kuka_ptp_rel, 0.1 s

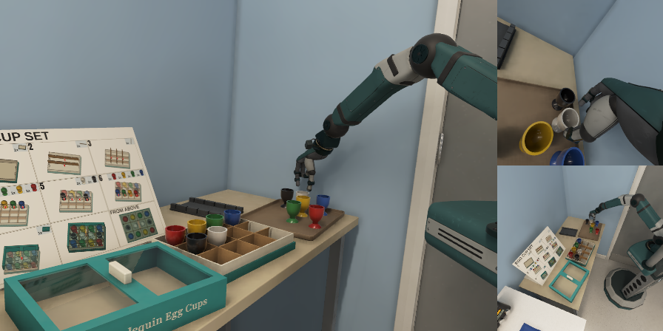R joints -21 52 74 16 4, 720 268 91, -1 3 -100, 95 31 0, 35, tips 15 12 124, 15 81 125, 6 43 74. Torso joints 618. Base. Camera -521 615 354, 98 -13 -16, -12 -99 6

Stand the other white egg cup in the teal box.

PTP_REL {A1 0.03, A2 0.46, A3 -0.30, A4 -0.15, A5 -0.03}
GRIP(34.9)
